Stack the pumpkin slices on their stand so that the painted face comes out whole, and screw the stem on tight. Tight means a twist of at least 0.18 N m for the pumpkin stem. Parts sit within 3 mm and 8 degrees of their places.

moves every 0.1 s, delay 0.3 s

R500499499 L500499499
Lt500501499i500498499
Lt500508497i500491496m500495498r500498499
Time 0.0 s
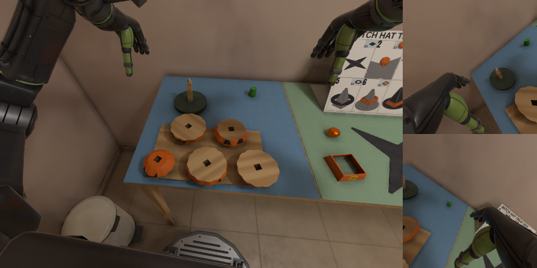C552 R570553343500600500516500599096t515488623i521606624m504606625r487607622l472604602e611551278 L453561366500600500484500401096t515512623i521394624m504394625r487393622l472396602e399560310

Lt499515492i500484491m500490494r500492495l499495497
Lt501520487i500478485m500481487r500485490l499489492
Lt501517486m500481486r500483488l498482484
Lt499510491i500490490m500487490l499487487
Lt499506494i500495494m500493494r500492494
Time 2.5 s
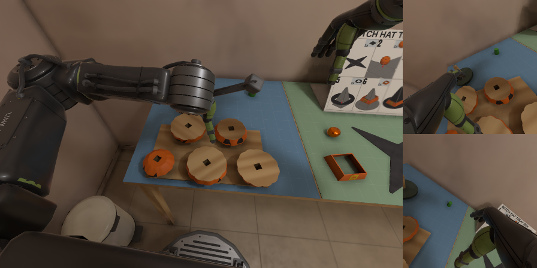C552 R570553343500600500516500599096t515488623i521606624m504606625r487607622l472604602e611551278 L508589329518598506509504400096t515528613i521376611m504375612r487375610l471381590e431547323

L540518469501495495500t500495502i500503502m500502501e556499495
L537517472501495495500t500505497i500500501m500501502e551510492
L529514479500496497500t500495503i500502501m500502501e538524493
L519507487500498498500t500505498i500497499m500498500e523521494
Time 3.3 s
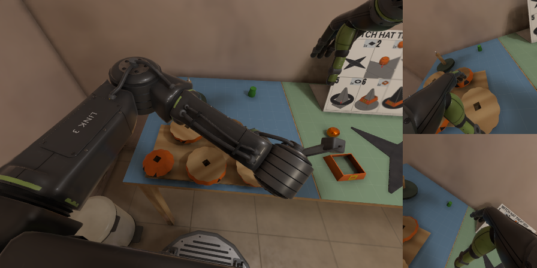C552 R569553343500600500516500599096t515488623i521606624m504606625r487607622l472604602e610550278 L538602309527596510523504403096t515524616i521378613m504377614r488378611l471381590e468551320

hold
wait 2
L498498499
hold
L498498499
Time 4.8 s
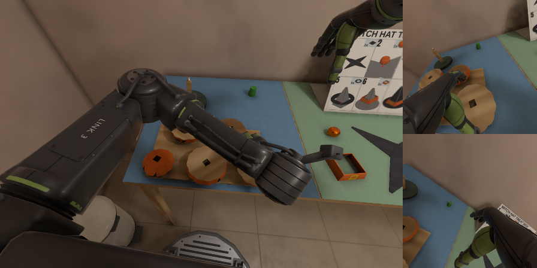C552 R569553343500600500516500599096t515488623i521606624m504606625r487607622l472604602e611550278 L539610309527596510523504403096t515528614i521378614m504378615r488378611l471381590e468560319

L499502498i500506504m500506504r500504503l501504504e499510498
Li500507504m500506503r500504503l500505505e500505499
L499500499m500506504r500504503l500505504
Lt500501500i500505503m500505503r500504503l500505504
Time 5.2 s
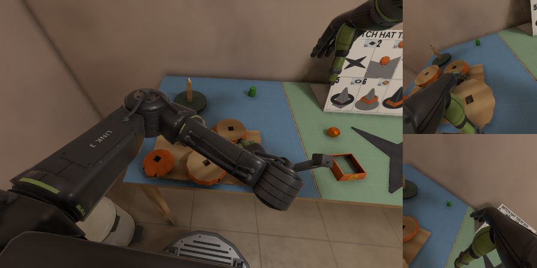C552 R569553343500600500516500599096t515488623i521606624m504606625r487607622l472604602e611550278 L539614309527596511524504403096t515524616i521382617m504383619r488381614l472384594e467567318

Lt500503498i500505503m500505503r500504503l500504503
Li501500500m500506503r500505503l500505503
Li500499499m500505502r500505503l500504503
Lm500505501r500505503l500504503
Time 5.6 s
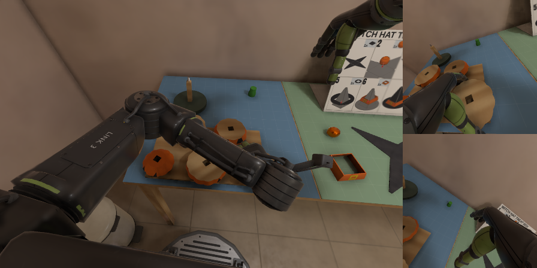C552 R569553343500600500516500599096t515488623i521606624m504606625r487607622l472604602e611550278 L539614309527596511524504403096t515525616i521388621m504389623r488386618l472390599e467568318

Lt500499500i500501500m500501500r500506502l500504503
Lt500494503i500504502m500501500
Lt500489505i500507503m500503501
Lt500487506i500508503m500505501
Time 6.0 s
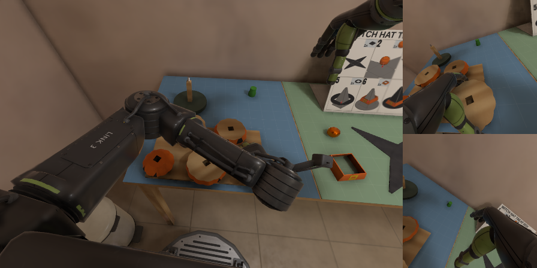C552 R569553343500600500516500599096t515488623i521606624m504606625r487607622l472604602e611550278 L539614309527596511524504403096t515526615i521388620m504394625r488393621l472396602e467568318

Lt500490504m500507501
L499498500t499492503i500510504m500509502r500503501
L499495500t497493502
L498489500
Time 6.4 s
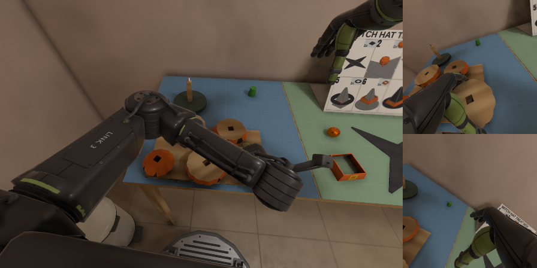C552 R569553343500600500516500599096t515488623i521606624m504606625r487607622l472604602e611550278 L539614308527596510524504403096t517520619i521389621m504392625r488395621l472397603e467568318

L497478500i499511503m501509501
L495470504500501500500
L489472519500503500500e480473510
L481478534500504500500e465458513
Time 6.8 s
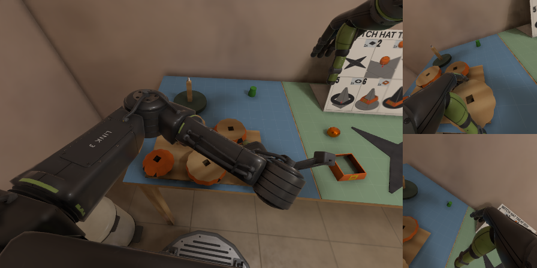C552 R569553343500600500516500599096t515488623i521606624m504606625r487607622l472604602e610550278 L538609309527596510524504403096t516520619i522390622m503393626r488396622l472397603e467566319

L476482541500505500500t497494501e457458511
L475484541500505500500e456473506
L473486541500505500500e452487503
L471487542500505500500
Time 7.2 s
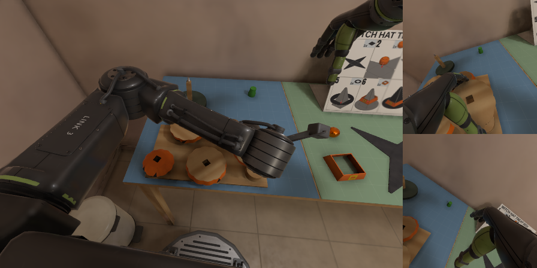C552 R569553343500600500516500599096t515488623i521606624m504606625r487607622l472604602e611550278 L532600321528596509518504402096t515520619i522390622m503393625r488396622l472398603e454552323

L470487542501505500500
L469486541501505500500
L471485542500505500500
L473485544500506500500t499495502i498509503m502508501
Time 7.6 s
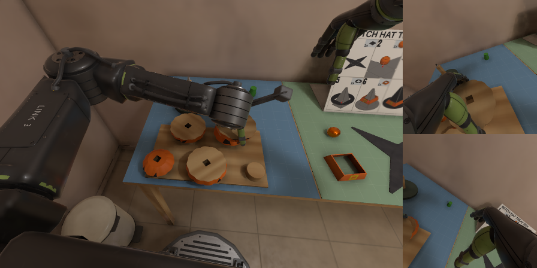C552 R570553343500600500516500599096t515488623i521606624m504606625r487607622l472604602e611550278 L519594342528596507509504401096t515521618i522390622m503394625r488396622l472398603e434547324

L472485544501506500500
L471486544501505500500
L471488543500504499500
L471492543500504499500
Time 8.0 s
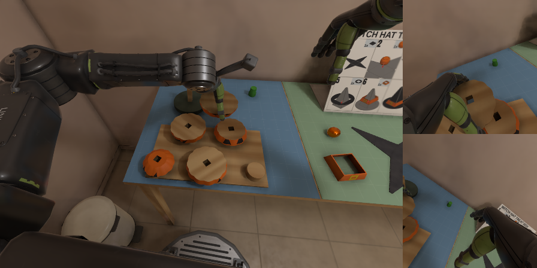C552 R570553343500600500516500599096t515488623i521606624m504606625r487607622l472604602e611550278 L509589359528596504502504400096t515522618i521391622m504394626r488396622l472398603e419546320

L470497542501505500500e489502496
L470499542501504500500e493501497
L473500537501503500500e497503499
L477502530500503500500e500505500
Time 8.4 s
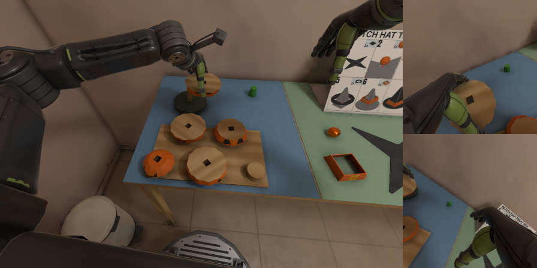C552 R570553343500600500516500599096t515488623i521606624m504606625r487607622l472604602e611551278 L497587378529596502495503400096t515522618i521391622m504394626r488397622l472398603e413547318

L485499521501502500500
L491502512
L496499505t500493502r501502500
hold
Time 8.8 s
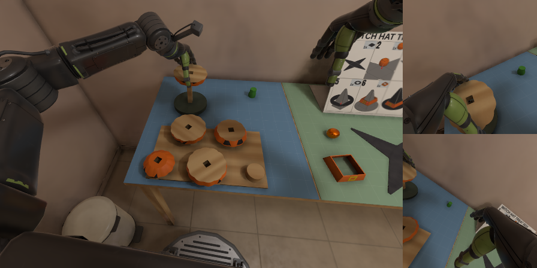C552 R570554343500600500516500599096t515488623i521606624m504606625r487607622l472604602e612551277 L488588392529596501490504401096t515522618i521391622m504394626r488397622l472398603e412549318

hold
Li498509503m501508501r500503501
hold
hold
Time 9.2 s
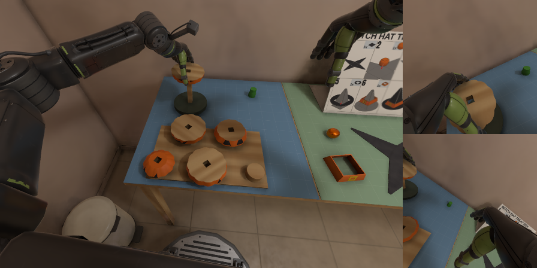C552 R570554343500600500516500599096t515488623i521606624m504606625r487607622l472604602e611551277 L487588394529596501490504401096t516521618i521391622m504394626r488397622l472398603e412549318

L501498499
L501498498
L501498498500501500500
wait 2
L500501499500500499500
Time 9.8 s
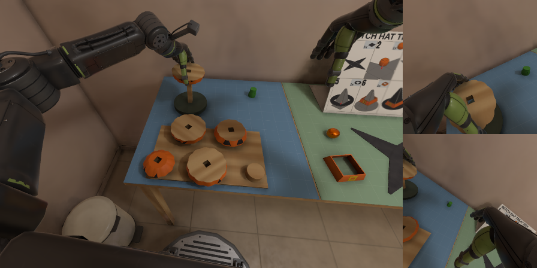C552 R570554343500600500516500599096t515488623i521606624m504606625r487607622l472604602e611551277 L487588393529596501490504401096t516521618i521391622m504394626r488397622l472398603e412549318

L500505499500500497500
L499510499501500496500t497494502m502508501
L499514498501500495500
L499515498501500496500
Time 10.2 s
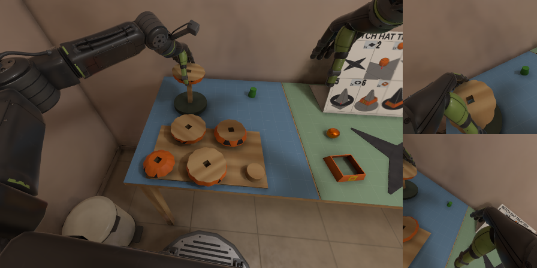C552 R570554343500600500516500599096t515488623i521606624m504606625r487607622l472604602e611551277 L487589393530595501489504401096t516521618i521391622m504394626r488397622l472398603e412550318

L499514499
L500514499
L501516499
L500521499
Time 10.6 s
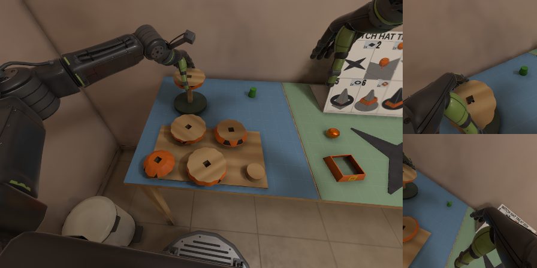C552 R570554343500600500516500599096t515488623i521606624m504606625r487607622l472604602e611551277 L487595393535594502490506401096t515522618i521391622m504394626r488398622l472398603e410554317

L500526500e503510501
L500528501e504511501
L499527500e503512500
L499524500
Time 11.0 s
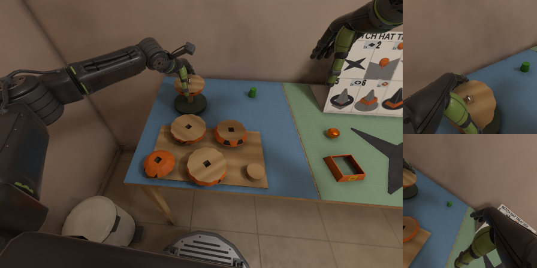C552 R570553343500600500516500599096t515488623i521606624m504606625r487607622l472604602e611551278 L488605393535594502490506401096t515522618i521391622m504394626r488398622l472398603e410558317

L499522499t499492502i498507502r501501500
L500514499
L500508499
L500502499
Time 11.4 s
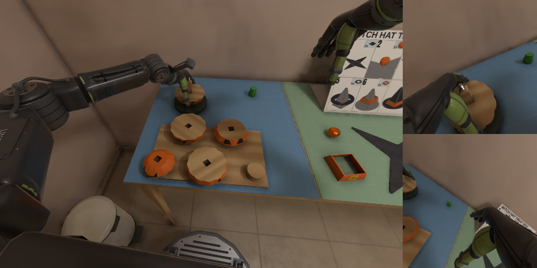C552 R570553343500600500516500599096t515488623i521606624m504606625r487607622l472604602e611550278 L487614394535594502490506401096t515522617i521392623m504395626r488398623l472398603e411562317

hold
hold
L500501500t503495503i498506502m501506501
Lt499498501i499502501m500502501r500501500
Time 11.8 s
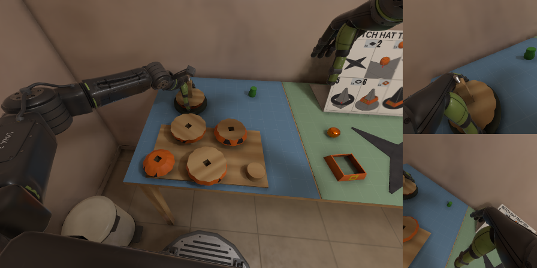C552 R570553343500600500516500599096t515488623i521606624m504606625r487607622l472604602e611550278 L487618394535594502490506401096t515521618i521391622m504394626r488397622l472398603e411564316

Lt499500499i500499499m500499499r500499500l500499500
L501498500t498502498i500497498m500496498r499496500l500497498
L500493499t502504498i500495497m500494497r500494498l500496497
L500485499t500510492i500487491m500486490r499481489l500486489
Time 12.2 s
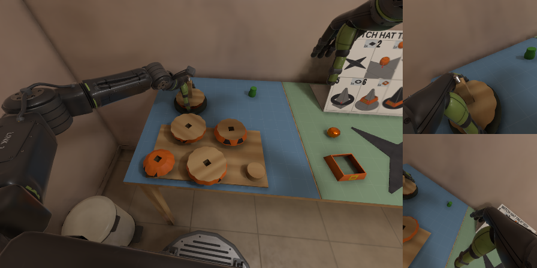C552 R570553343500600500516500599096t515488623i521606624m504606625r487607622l472604602e611550278 L487618394535594502490506401096t516523617i521390622m504394626r489397622l472398603e412564317

L499472498t499508493i500490493m500489492r500484490
L499460498t498504497m500491493
L499454497500501500500t501500500r500496497l499494495e497478501
L500452495500502500500e497475501
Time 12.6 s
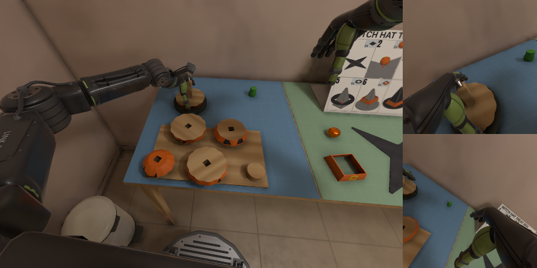C552 R570553343500600500516500599096t515488623i521606624m504606625r487607622l472604602e611550278 L487610393535594502490506401096t514531611i521379614m504380617r488379613l473388596e410561316

L500456484500505501500l499496496
L500465471499509501500l499497497
L498477461499513501500
L497494454500516502500
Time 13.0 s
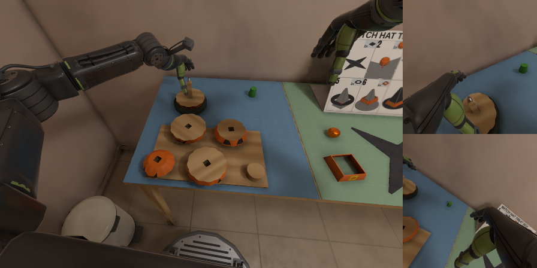C552 R570553343500600500516500599096t515488623i521606624m504606625r487607622l472604602e611550278 L487592390535594501486506401096t515529613i521378614m504378615r488377611l472384593e408551316

L498506454500517503500
L500513457499517503500
L502520460499518502500e487506490
L502526462499518502500
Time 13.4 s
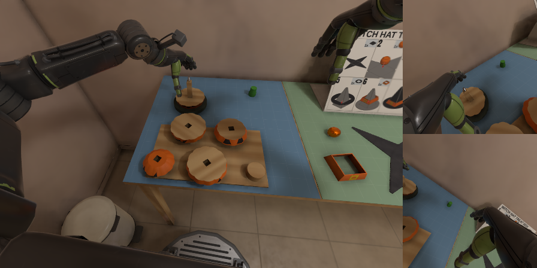C552 R570552343500600500516500599096t515488623i521606624m504606625r487607622l472604602e611550278 L486588372531595494465506406096t515529613i521378614m504378615r488377611l472383592e398550310

L501527467499516502500
L501525471499514502500
L500517478500510501500
L501510485500506501500
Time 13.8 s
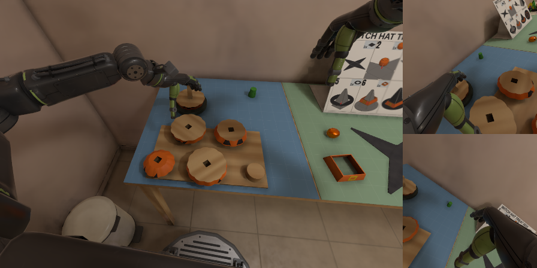C552 R570554343500600500516500599096t515488623i521606624m504606625r487607622l472604602e611551278 L486600356525596486443503418096t515529613i521378614m504378615r488377611l472383592e393555306

L500504492
L500500497499501500500
hold
hold
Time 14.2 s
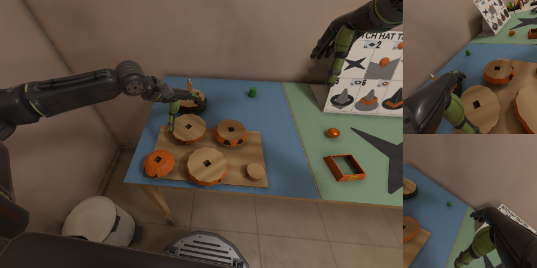C552 R570554343500600500516500599096t515488623i521606624m504606625r487607622l472604602e611551278 L486605349522596483434502425096t515529613i521378614m504378615r488377611l472383592e391557305

L500504498
L501509497
L501516496501500501500
L501521496
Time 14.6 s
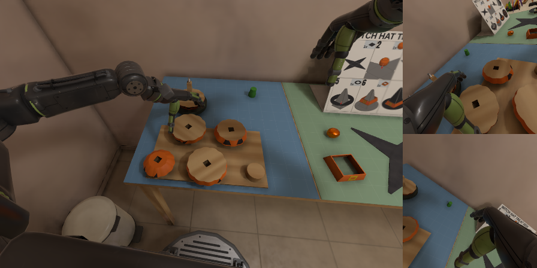C552 R570554343500600500516500599096t515488623i521606624m504606625r487607622l472604602e611551278 L486606349522596483434502425096t515529613i521378614m504378615r488377611l472382592e391558305

L501518497
L500512499t500496503i500505504m500504504r500505504l500505505
L500506500
Lt500496503i500505504m500505504r500505504l500505505
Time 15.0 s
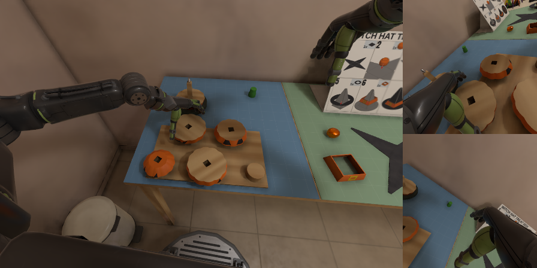C552 R570554343500600500516500599096t515488623i521606624m504606625r487607622l472604602e611551278 L487614348521596483434502425096t515529613i521378614m504378615r488377611l472382592e392561305

Li500506504m500506504r500505503l500505504
L500499499i500506504m500506504r500505503l500510507
Lt500503497i500507504m500506503r500505503l500504503
Li500501500m500506503r500505503l500506504
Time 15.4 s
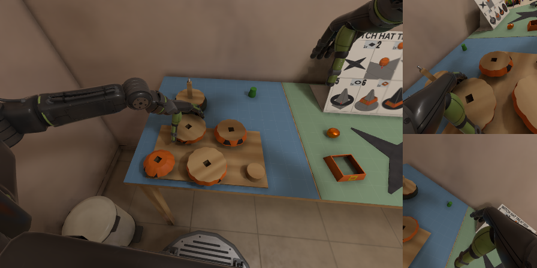C552 R570554343500600500516500599096t515488623i521606624m504606625r487607622l472604602e611551278 L487615348522596483434502425096t515525617i521385619m504385621r488384616l472390599e392562305

Lm500506503r499505503
Lm500505502r499505503
Lt500497502i500504502m500501500r500505502l500499500
Lt500492504i500508503m500502499
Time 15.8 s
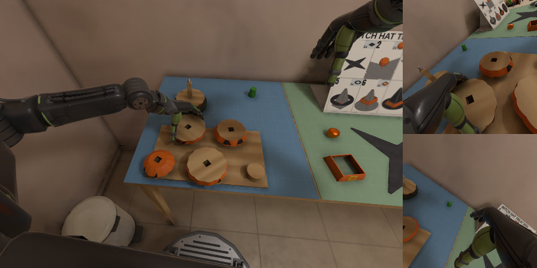C552 R570554343500600500516500599096t515488623i521606624m504606625r487607622l472604602e611551278 L487615348522596483434502425096t515526614i521387620m504390624r488390620l472397603e392562305

Lt500487506i500510504m500504500
Lm500506501r500503501
Li500509504r500504501
L500495499t498492502i499511504m501507501r500503501e500495501
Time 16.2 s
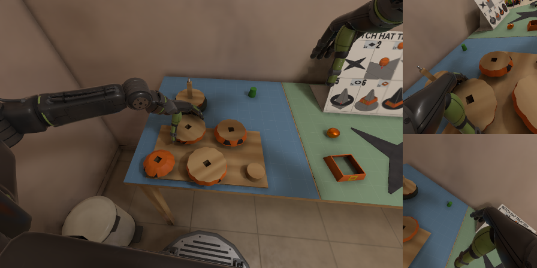C552 R570554343500600500516500599096t515488623i521606624m504606625r487607622l472604602e611551278 L487615348522596483434502425096t516523617i521388621m503390623r488393621l472398604e392562305

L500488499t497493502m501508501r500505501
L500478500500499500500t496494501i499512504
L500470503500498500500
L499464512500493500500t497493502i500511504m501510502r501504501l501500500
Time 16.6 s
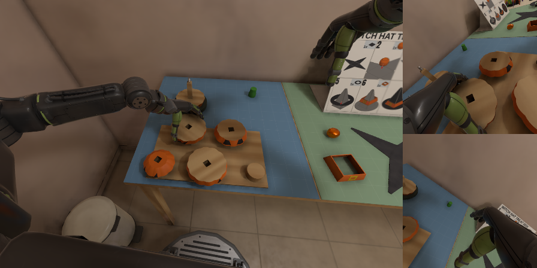C552 R570554343500600500516500599096t515488623i521606624m504606625r487607622l472604602e611551278 L487612348521596483434501425096t516521618i521387621m503390623r487393621l472398604e392560305

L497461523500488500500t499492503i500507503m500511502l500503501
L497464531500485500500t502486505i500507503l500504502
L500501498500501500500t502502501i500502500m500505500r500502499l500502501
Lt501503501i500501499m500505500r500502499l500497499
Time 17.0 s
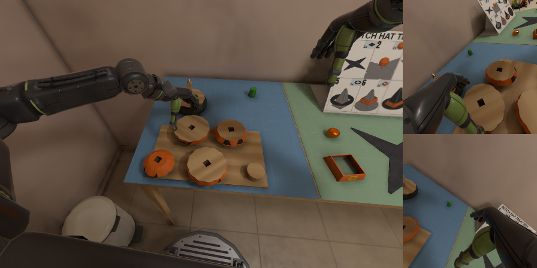C552 R570553343500600500516500599096t515488623i521606624m504606625r487607622l472604602e611551278 L486599354523596485442501418096t513514620i521400625m504400625r488398622l472399604e393555306

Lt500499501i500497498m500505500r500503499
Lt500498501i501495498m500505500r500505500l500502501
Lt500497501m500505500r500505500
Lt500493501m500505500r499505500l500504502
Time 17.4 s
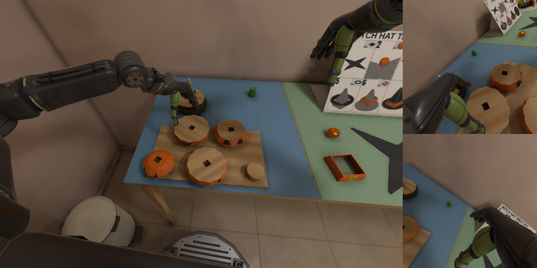C552 R570554343500600500516500599096t515488623i521606624m504606625r487607622l472604602e611551278 L486600354523596485442501419091t515512623i520406628m504406625r488401621l472399604e392555306

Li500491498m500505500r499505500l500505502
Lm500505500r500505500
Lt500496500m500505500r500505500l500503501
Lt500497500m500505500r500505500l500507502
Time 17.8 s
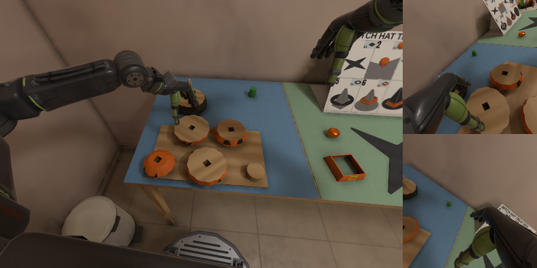C552 R570554343500600500516500599096t515488623i521606624m504606625r487607622l472604602e611551278 L486600354523596485441501419081t515504625i521404627m504412625r487407621l472404607e392555306

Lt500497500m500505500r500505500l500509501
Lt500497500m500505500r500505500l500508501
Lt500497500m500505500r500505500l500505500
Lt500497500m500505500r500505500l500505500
